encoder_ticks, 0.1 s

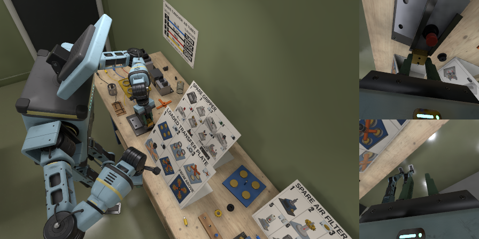R joints 119 79 -98 132 -83 93 53, 325 -347 171, 0 0 -100, 0 -100 0, 31. L joints 85 35 -81 126 67 -83 35, 372 62 81, 17 -24 -95, 81 58 0, 34. Torso joints 493. Base. Camera 399 -783 1170, 11 61 -79, 99 -10 6
3408,2946,928,3545,1107,3110,2648,31,3015,2442,1125,3478,2809,1104,2442,34,493,0,0,2048

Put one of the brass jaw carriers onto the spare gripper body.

3408,2945,929,3545,1108,3111,2649,31,3018,2446,1117,3480,2804,1108,2400,0,493,0,0,2048
